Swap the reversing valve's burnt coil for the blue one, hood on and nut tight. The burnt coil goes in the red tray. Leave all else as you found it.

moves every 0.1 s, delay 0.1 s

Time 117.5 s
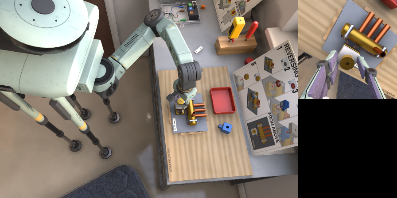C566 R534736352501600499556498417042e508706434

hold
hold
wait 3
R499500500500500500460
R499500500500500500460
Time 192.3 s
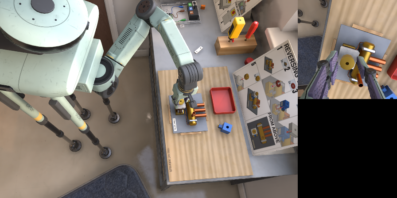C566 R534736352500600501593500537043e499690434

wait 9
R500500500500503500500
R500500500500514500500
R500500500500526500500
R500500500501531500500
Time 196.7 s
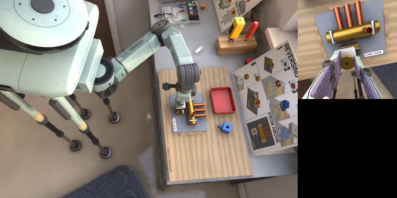C566 R534736352503600501485501401027e515717430

R500500500
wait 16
R500500500500497500500
R500500500500483500500
R500500500500469500500
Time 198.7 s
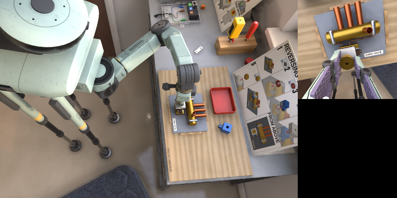C566 R534736352503600501487501401027e515717430

R500500500500463500500
R500500500500461500500
R501500500499462500500
R501500500499461500500
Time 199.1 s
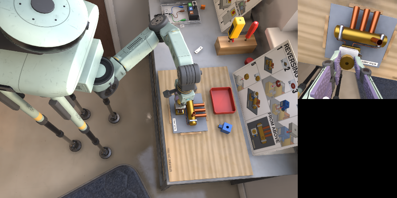C566 R534736352502600502528501404027e512710431

R500500500499462500500
R500500500499461500500
R500500501499461499500
R501500501500462500500
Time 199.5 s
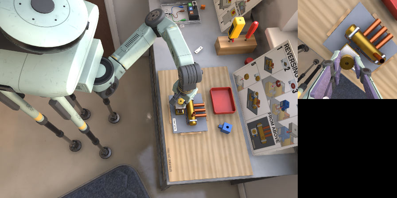C566 R534736352501600502579501439027e508703433

R500500500500462500500
R500500500499461500500
R500500500499461499500
R500500500499461500500
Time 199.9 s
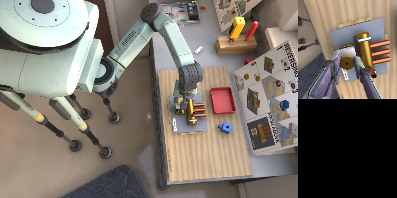C566 R534736352500600502599500483027e503695434

R500500500500464500500
R500500500500478500500
R500500500
hold
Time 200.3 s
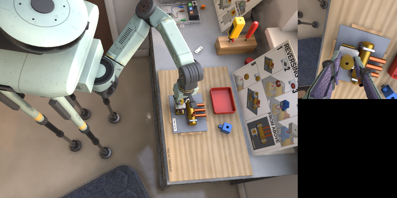C566 R534736352499600501593500536027e499689434

hold
R500500500500500500500
hold
R500499500
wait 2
R500499500
hold
R500498500
hold
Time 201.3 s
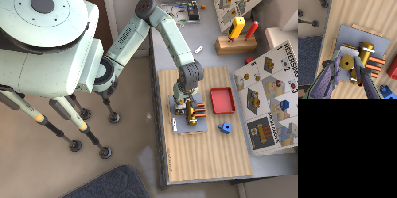C566 R534735352499600501593500537027e499688434

hold
R500499500
hold
R500499500
R500499500
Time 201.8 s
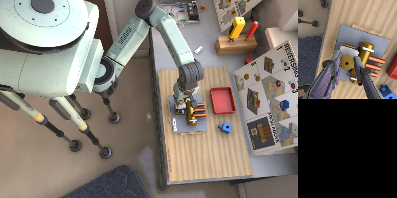C566 R534735352499600501593500537027e499688434

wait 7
R500501500
R500502500
R500502500
R500502500
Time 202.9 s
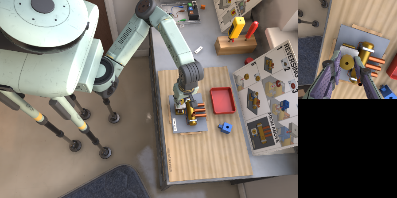C566 R534735352499600501593500537027e499688434

hold
R500501500
hold
hold
R500500500500500500516
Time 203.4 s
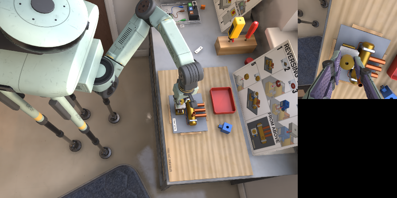C566 R534736352499600501593500537027e499689434

hold
hold
hold
hold
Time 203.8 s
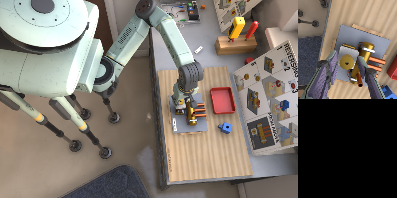C566 R534736352499600501593500537043e499689434

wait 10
R500500500500500499500
hold
R500500500499500499500
hold
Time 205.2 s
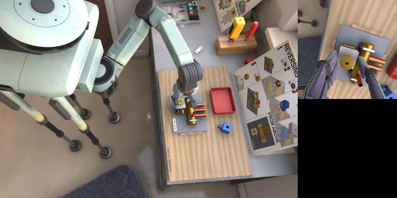C566 R534736352500600501593499537043e499688434

R500500500500500499500
hold
R500500500
hold
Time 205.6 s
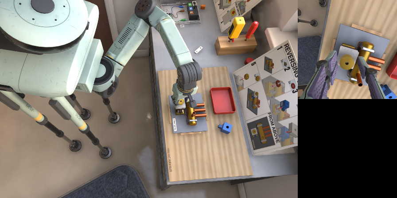C566 R534736352502600501593498537043e498689434

hold
R500500500500507500500
R500500500500519500500
R500500500500528500500
R500500500500532500500
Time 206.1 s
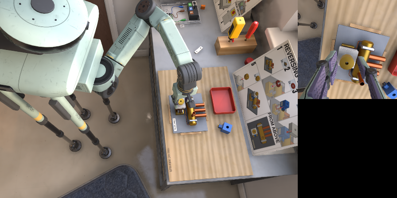C566 R534736352502600500597498525043e499691434

R500500500501533500500
R499500500501533500500
R500500500501532500500
R500500499501532501500
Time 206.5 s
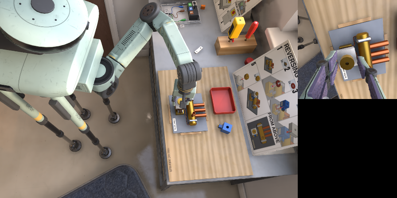C566 R534736352502600500598498479043e504698435

R500500499501532501500
R500501500500525500500
R500501500500513500500
R499500500
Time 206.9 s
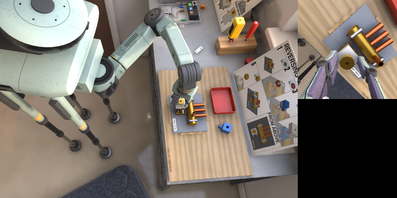C566 R534736352501600500582499443043e508704434

hold
hold
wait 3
R500500500500500500460
R500500500500500500460
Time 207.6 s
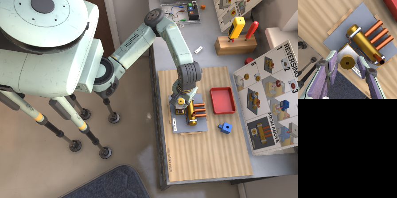C566 R534736352501600500578499438043e508704434

R500500500500500500460
R500500500500500500462
hold
hold
